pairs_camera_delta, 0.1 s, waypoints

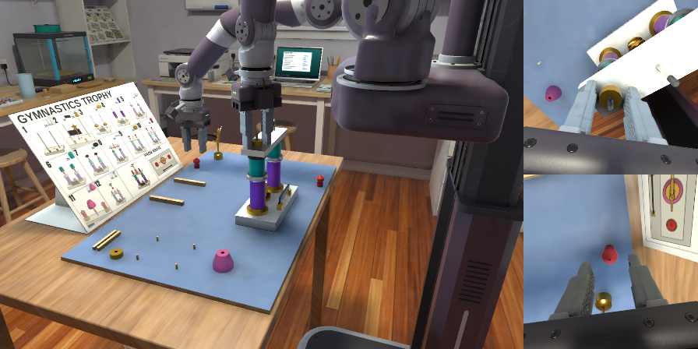R -206 -83 1173, 0 92 40, -94 -13 31, 42. L -11 -75 824, 0 92 40, 90 -18 41, 35. Base. Camera 471, 0 -92 -40

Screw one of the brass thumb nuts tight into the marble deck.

R: position x=+0 y=+0 z=+0 rotation rx=-0.1 ry=-0.1 rz=+0.2 | L: position x=+0 y=-1 z=+0 rotation rx=+0.0 ry=+0.7 rz=+0.4 grip=-35 | base forward=+0 left=+0 turn_left=+0.0
